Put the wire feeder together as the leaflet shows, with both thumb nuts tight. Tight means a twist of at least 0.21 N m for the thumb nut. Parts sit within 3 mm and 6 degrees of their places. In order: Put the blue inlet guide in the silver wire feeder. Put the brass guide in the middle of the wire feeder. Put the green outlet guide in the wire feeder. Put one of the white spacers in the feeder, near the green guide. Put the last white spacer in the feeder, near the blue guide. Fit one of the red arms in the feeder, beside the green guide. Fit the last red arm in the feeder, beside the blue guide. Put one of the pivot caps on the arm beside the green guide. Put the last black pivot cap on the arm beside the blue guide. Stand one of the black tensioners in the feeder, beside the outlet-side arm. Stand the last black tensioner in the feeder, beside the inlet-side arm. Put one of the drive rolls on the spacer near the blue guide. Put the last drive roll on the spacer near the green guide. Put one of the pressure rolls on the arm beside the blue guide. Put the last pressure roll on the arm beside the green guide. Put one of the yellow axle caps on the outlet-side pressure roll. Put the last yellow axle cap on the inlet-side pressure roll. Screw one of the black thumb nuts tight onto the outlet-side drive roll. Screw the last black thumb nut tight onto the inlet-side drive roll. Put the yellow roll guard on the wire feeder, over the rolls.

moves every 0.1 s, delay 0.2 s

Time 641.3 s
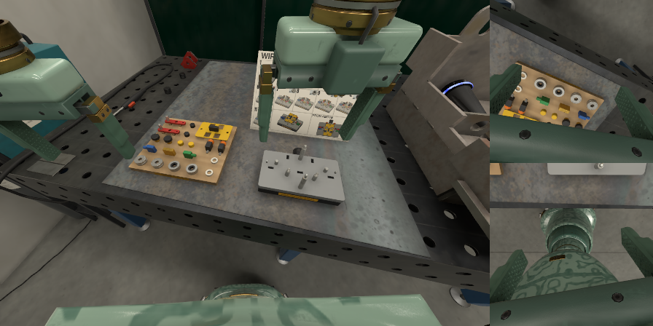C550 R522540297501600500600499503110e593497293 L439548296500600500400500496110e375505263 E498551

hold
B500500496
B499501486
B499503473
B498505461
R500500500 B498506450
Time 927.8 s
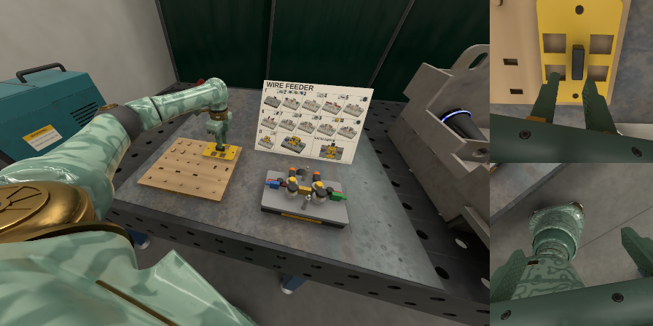C543 R576543255500600499582499443110e619505200 L476605390501600500538500593028e425550338 E535544

hold
hold
L500500500
hold
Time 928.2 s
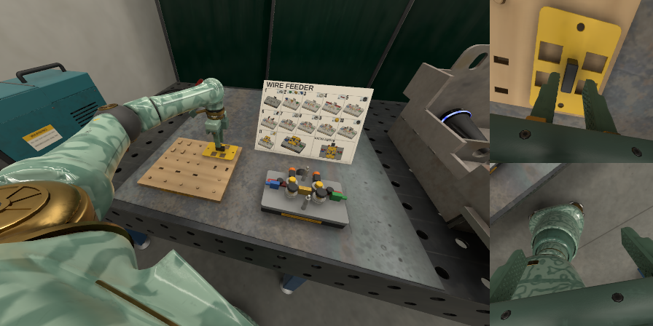C543 R576543255500600499582499443110e619505200 L474606392501600501523499597028e424550338 E535544

L500503499
L500508497
L501513497
L500514499
L500511500
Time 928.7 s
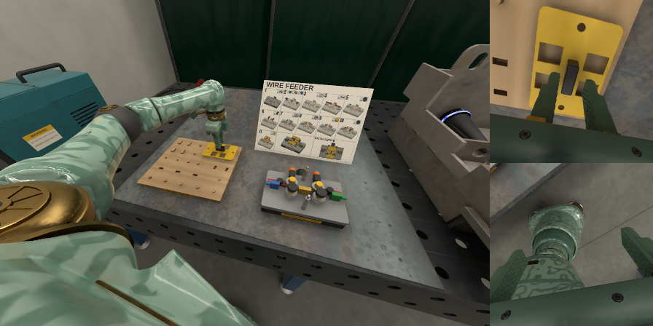C543 R576543255500600499582499443110e619505200 L474608392500600501524499597028e424550338 E535544

hold
L500500499
L500499499500500500479
hold
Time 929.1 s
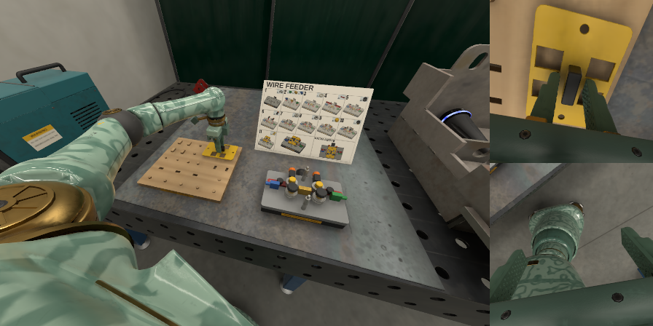C543 R576543255500600499582499443110e619505200 L474613391501600501524499597028e425552337 E535544

hold
hold
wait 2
L499493500
L500486499
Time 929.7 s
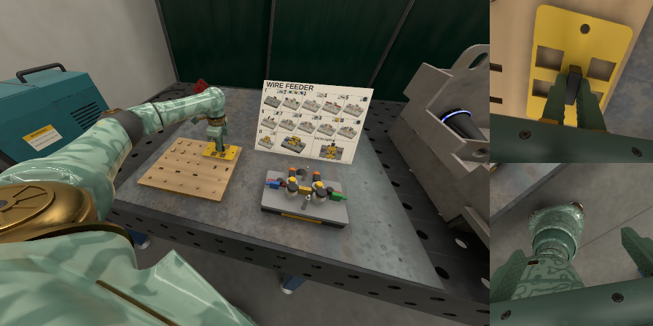C543 R576543255500600499582499443110e619505200 L474613391501600501524499597013e425552338 E535544

L505480495500497500500
L512479490500493500500
L523482481500486500500
L533486473499480500500
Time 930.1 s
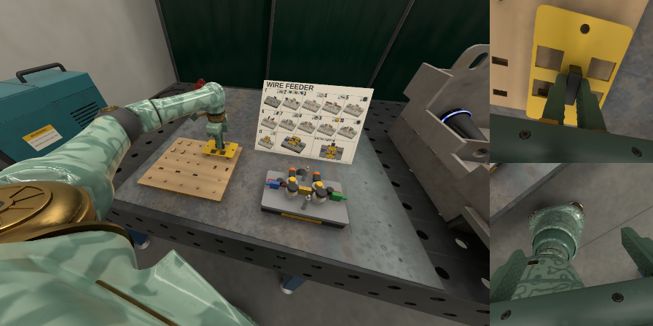C543 R576543255500600499582499443110e619505200 L475608390501600501522499598013e424550338 E535544

L539487469499477500500
L540487468499476500500
L540488467499476499500
L540488467500476499500
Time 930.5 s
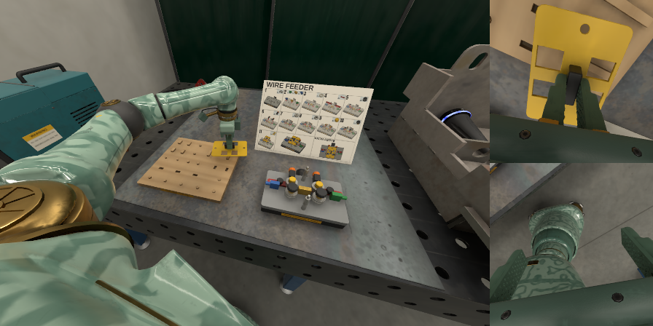C543 R576543255500600499582499443110e619505200 L488601380500600501494499600013e427547339 E535544

L540487467500476500500
L540487468499477500500
L540487468499476499500
L540487468500476499500
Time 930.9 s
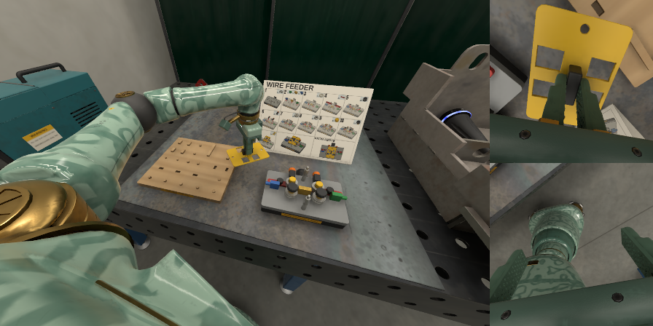C543 R576543255501600499582499443110e619505200 L503597367501600501463500593013e436543342 E535544

L539487468500476500500
L539488468499476500500
L540490467499476499500
L540492468500476499500
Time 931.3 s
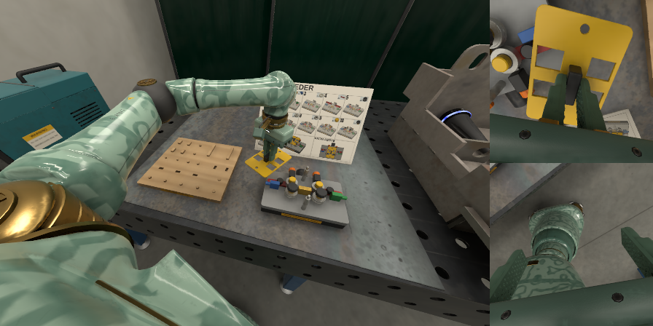C543 R576543255501600499582499443110e619505200 L523591351500600500429500570013e451537343 E535544

L538494469500477499500
L534497471500479499500
L525502478500485500500
L516504487500490500500
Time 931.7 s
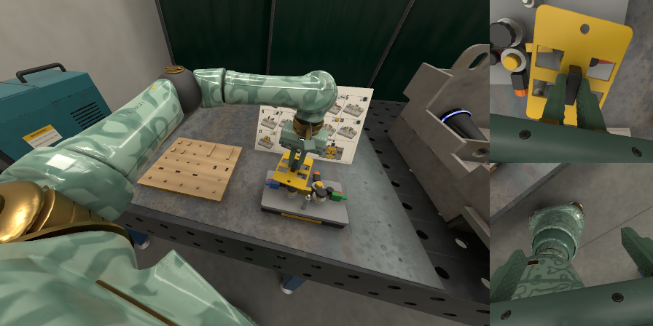C543 R576543255501600499582499443110e619505200 L540587337500600500408501540013e467530340 E535544

L507503494499495499500
hold
L499499500
hold
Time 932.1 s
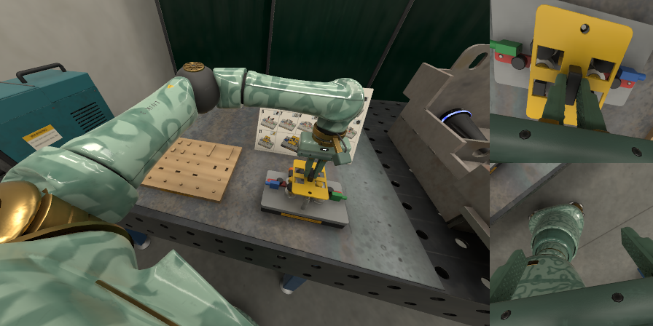C543 R576543255500600499582499443110e619505200 L548589331500600499403501524013e476529338 E535544

hold
L500502500
L500505500501500501500
L500505499
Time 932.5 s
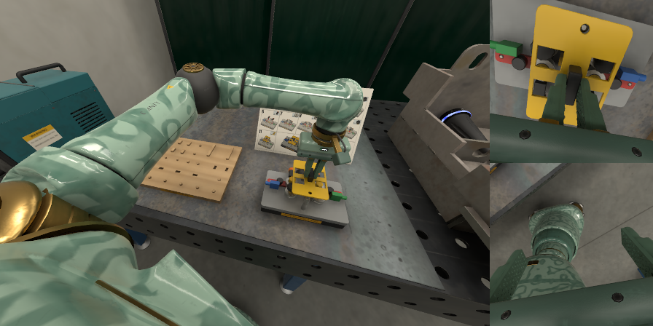C543 R576543255500600499582499443110e619505200 L548589331501600499403501524013e475529338 E535544

L500504499
L500505500
L499507500
L499506500
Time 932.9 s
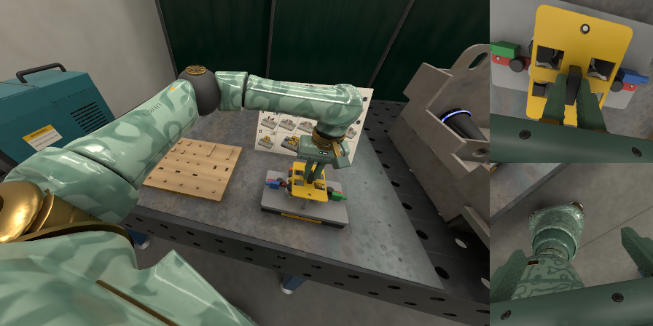C543 R576543255500600499582499443110e619505200 L549591331500600500403500524013e476530338 E535544

L500504500
L500502499
hold
hold
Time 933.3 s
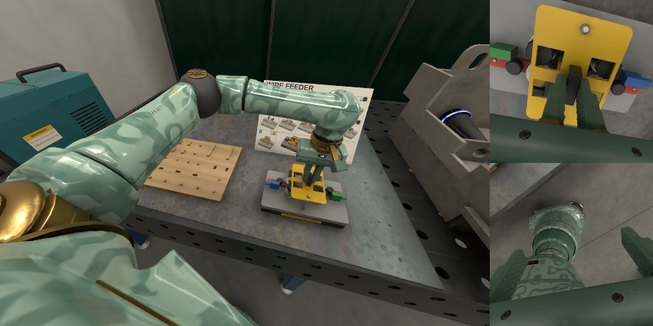C543 R576543255500600499582499443110e619505200 L548594331500600500403500524013e476532338 E535544

L500500500500500500510
L500499500500500500507
hold
L500497499
L499489499
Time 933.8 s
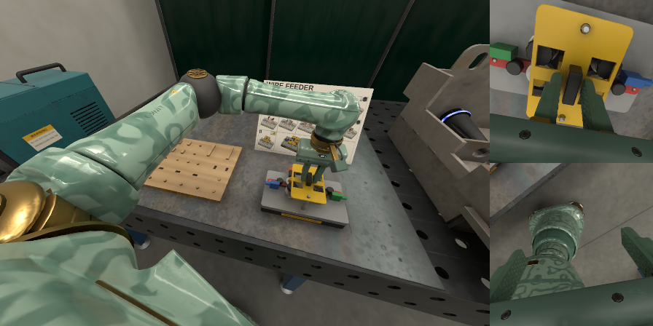C543 R576543255500600499582499443110e619505200 L549594331500600500403500524023e476532338 E535544

L498480500
L491477499
L481478499500500500540
L468482499
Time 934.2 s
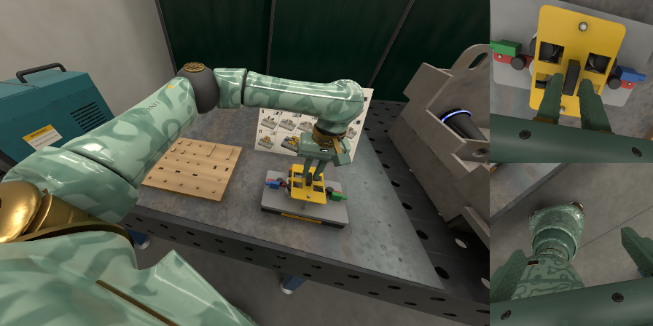C543 R576543255500600499582499443110e619505200 L548588331500600500403500524020e476529338 E535544

L456486499
L451488499
L451488498
L454489498
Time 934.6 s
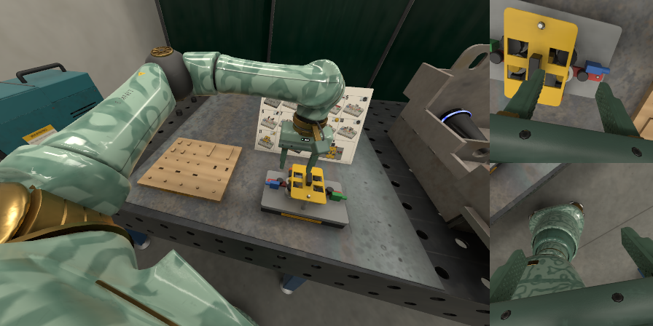C543 R576543255500600499582499443110e619505200 L533581330501600500403501524060e463523340 E535544

L458490498
L468493499
L478495499
L489498499
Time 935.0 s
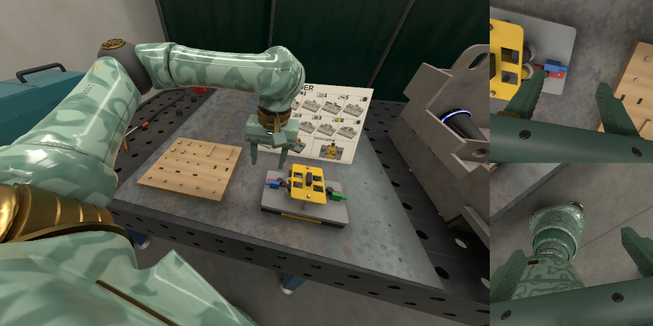C543 R576543255500600499582499443110e619505200 L514576330501600500403501524060e443521341 E535544

hold
L499500500
hold
hold
